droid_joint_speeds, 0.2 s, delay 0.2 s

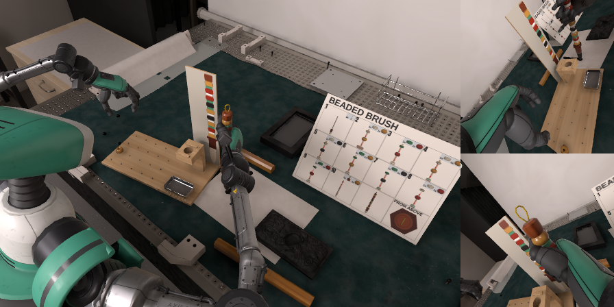R joints 128 71 -114 120 -42 7 -144, 543 -74 1055, 1 97 -26, 100 1 6, 0, tips 53 84 80, 21 46 76, 6 39 66, -10 36 61, -28 89 109. L joints 128 79 -84 127 98 -77 24, 447 220 1033, 0 0 -100, -89 46 0, 56, tips 15 -11 124, 24 -82 125, 6 -82 125, -10 -40 66, -21 -39 59. Torso joints 158. Base. Camera 45 -598 1706, 52 47 -72, 66 -75 -1

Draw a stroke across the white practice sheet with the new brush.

[0.16, 0.20, -0.13, 0.25, -0.17, 0.04, 0.14, 1.00, -0.004, 0.004, -0.006, 0.000, 0.000, 0.000, 0.000, 0.000, 0.000, 0.000, 0.000, 0.000, 0.000, 0.000, 0.000, 0.00, 0.00, 0.00, 0.00, 0.00, 0.00, 0.00, 0.42, 0.000, 0.000, 0.000, 0.000, 0.000, 0.000, 0.000, 0.000, 0.000, 0.000, 0.000, 0.000, 0.000, 0.000, 0.000, 0.000, 0.000, 0.000, 0.00]
